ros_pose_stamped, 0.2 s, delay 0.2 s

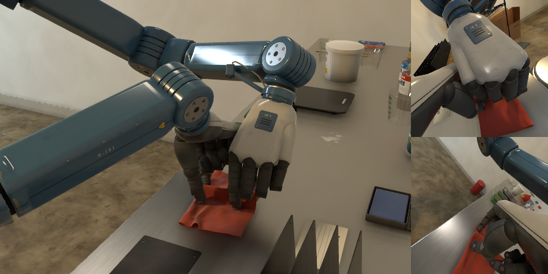R 662 219 22, 12 3 -99, -25 97 0, 17, tips 21 39 177, 22 94 178, 9 62 105, -14 57 94, -31 56 84. L 743 225 21, -13 -1 -99, -9 100 0, 3, tips 22 -51 175, 22 -88 177, 9 -61 103, -14 -58 92, -31 -56 83. Camera 1021 -496 530, -40 80 -44, 90 44 -1
right_pose: {position: {x: 0.6624, y: 0.2193, z: 0.0220}, orientation: {x: -0.127, y: 0.990, z: 0.007, w: 0.062}}
right_gripper: {position: 0.0174}
right_thumb: {thumb_x: 0.0214, thumb_y: 0.0389, thumb_z: 0.1767}
right_index: {index_x: 0.0215, index_y: 0.0937, index_z: 0.1781}
right_middle: {middle_x: 0.0089, middle_y: 0.0615, middle_z: 0.1050}
right_ring: {ring_x: -0.0140, ring_y: 0.0566, ring_z: 0.0940}
right_little: {little_x: -0.0306, little_y: 0.0559, little_z: 0.0844}
left_pose: {position: {x: 0.7429, y: 0.2250, z: 0.0208}, orientation: {x: 0.047, y: -0.997, z: 0.001, w: 0.063}}
left_gripper: {position: 0.0025}
left_thumb: {thumb_x: 0.0220, thumb_y: -0.0511, thumb_z: 0.1752}
left_index: {index_x: 0.0223, index_y: -0.0885, index_z: 0.1771}
left_middle: {middle_x: 0.0091, middle_y: -0.0613, middle_z: 0.1033}
left_ring: {ring_x: -0.0142, ring_y: -0.0578, ring_z: 0.0915}
left_little: {little_x: -0.0306, little_y: -0.0559, little_z: 0.0827}

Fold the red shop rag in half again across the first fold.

right_pose: {position: {x: 0.6632, y: 0.2189, z: 0.0183}, orientation: {x: -0.126, y: 0.990, z: 0.006, w: 0.062}}
right_gripper: {position: 0.0123}
right_thumb: {thumb_x: 0.0215, thumb_y: 0.0439, thumb_z: 0.1756}
right_index: {index_x: 0.0214, index_y: 0.0898, index_z: 0.1768}
right_middle: {middle_x: 0.0090, middle_y: 0.0615, middle_z: 0.1045}
right_ring: {ring_x: -0.0140, ring_y: 0.0576, ring_z: 0.0930}
right_little: {little_x: -0.0302, little_y: 0.0559, little_z: 0.0842}
left_pose: {position: {x: 0.7423, y: 0.2252, z: 0.0158}, orientation: {x: 0.047, y: -0.997, z: -0.001, w: 0.064}}
left_gripper: {position: 0.0000}
left_thumb: {thumb_x: 0.0219, thumb_y: -0.0559, thumb_z: 0.1742}
left_index: {index_x: 0.0222, index_y: -0.0826, index_z: 0.1761}
left_middle: {middle_x: 0.0091, middle_y: -0.0623, middle_z: 0.1013}
left_ring: {ring_x: -0.0142, ring_y: -0.0578, ring_z: 0.0895}
left_little: {little_x: -0.0296, little_y: -0.0559, little_z: 0.0817}
